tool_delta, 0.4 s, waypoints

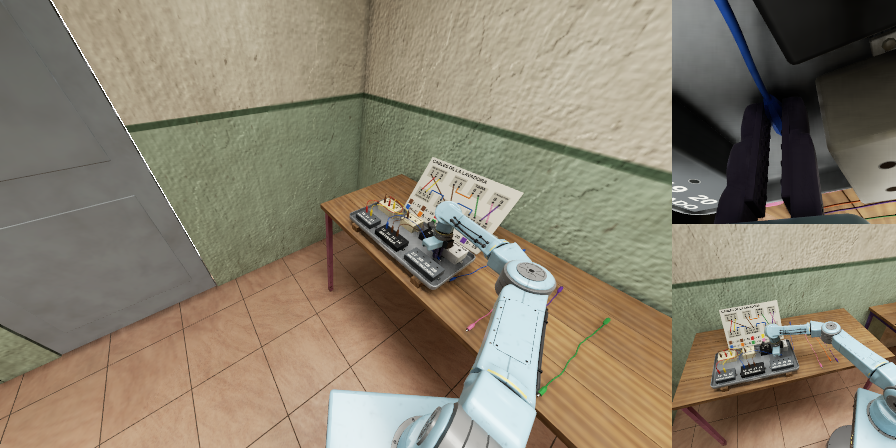R 419 688 624, 5 99 -13, 94 0 35, 9. Base. Camera 740, 0 65 76, 100 0 0

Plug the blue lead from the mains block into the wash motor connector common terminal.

R500494452500503502492 B500500500
